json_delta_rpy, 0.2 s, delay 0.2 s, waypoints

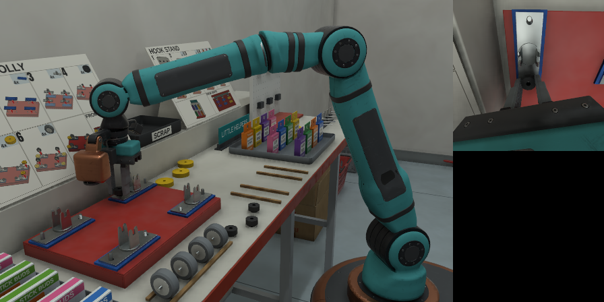R 684 459 59, 0 1 -100, -98 -21 0, 26. Base. Camera 38 1196 447, 41 -86 -30, -90 -43 -2

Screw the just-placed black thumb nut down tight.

{"arm": {"position": {"x": -0.1, "y": -1.1, "z": 0.9}, "rotation": {"roll": -0.5, "pitch": 0.3, "yaw": -16.6}, "grip": 0.15}, "base": {"forward": 0.0, "left": -0.1, "turn_left": 0.0}}
